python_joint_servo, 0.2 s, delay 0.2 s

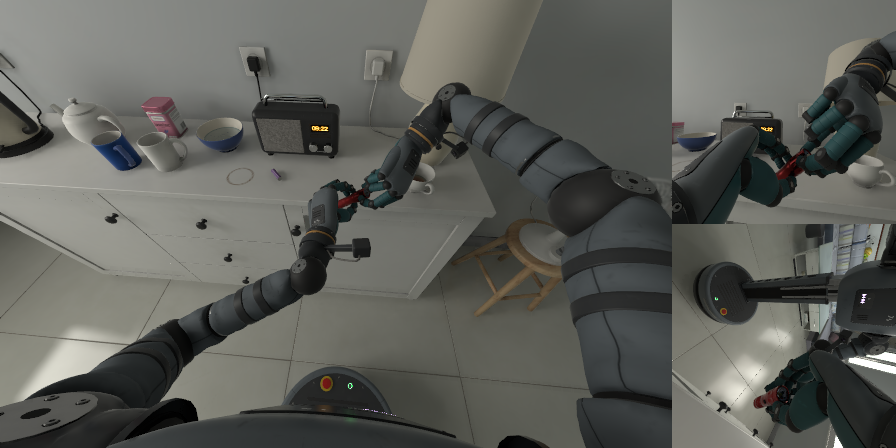R joints 92 23 -91 53 -43 95 15, 491 -32 115, 20 69 -69, -97 5 -23, 18, tips 14 30 124, 24 63 125, 7 63 125, -10 42 56, -22 42 51. L joints 23 25 -55 121 -39 -61 103, 494 2 90, 71 -48 -52, -70 -40 -59, 16, tips 16 -31 124, 24 -62 125, 7 -61 125, -10 -43 56, -22 -41 51. Torso joints 634. Camera 130 6 468, 61 5 -79, 8 -100 0
right.servo_j([1.602, 0.397, -1.584, 0.919, -0.744, 1.657, 0.269])
right.gripper.move(0.018)
right.move_thumb(0.014, 0.030, 0.124)
right.move_index(0.024, 0.063, 0.125)
right.move_middle(0.007, 0.063, 0.125)
right.move_ring(-0.010, 0.042, 0.056)
right.move_little(-0.022, 0.042, 0.051)
left.servo_j([0.406, 0.439, -0.965, 2.110, -0.678, -1.063, 1.805])
left.gripper.move(0.016)
left.move_thumb(0.016, -0.031, 0.124)
left.move_index(0.024, -0.062, 0.125)
left.move_middle(0.007, -0.061, 0.125)
left.move_ring(-0.010, -0.043, 0.056)
left.move_little(-0.022, -0.041, 0.051)
torso.move(0.634)

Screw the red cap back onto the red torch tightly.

right.servo_j([1.504, 0.462, -1.539, 0.895, -0.551, 1.576, 0.580])
right.gripper.move(0.003)
right.move_thumb(0.018, 0.039, 0.121)
right.move_index(0.023, 0.059, 0.124)
right.move_middle(0.006, 0.057, 0.123)
right.move_ring(-0.010, 0.043, 0.056)
right.move_little(-0.021, 0.041, 0.052)
left.servo_j([0.314, 0.302, -0.999, 1.967, -1.097, -1.108, 2.000])
left.gripper.move(0.001)
left.move_thumb(0.019, -0.052, 0.116)
left.move_index(0.021, -0.049, 0.120)
left.move_middle(0.006, -0.052, 0.120)
left.move_ring(-0.010, -0.044, 0.056)
left.move_little(-0.021, -0.041, 0.051)
